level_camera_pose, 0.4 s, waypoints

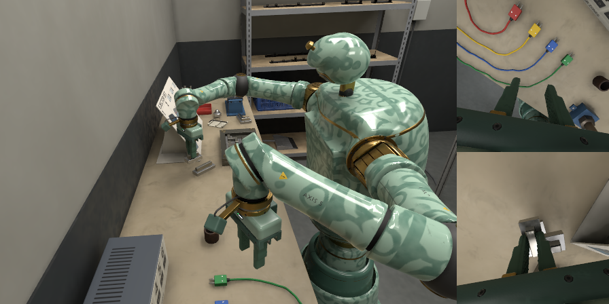R -159 552 952, -1 100 0, -62 -1 79, 13. L 29 452 388, 0 100 0, -50 0 87, 40. Base. Camera 662, -2 50 87, 100 4 0
R460638488499600500438499579013 L507613347500600500450500587040 B500500500

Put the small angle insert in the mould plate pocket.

R487637491501600500460500592000
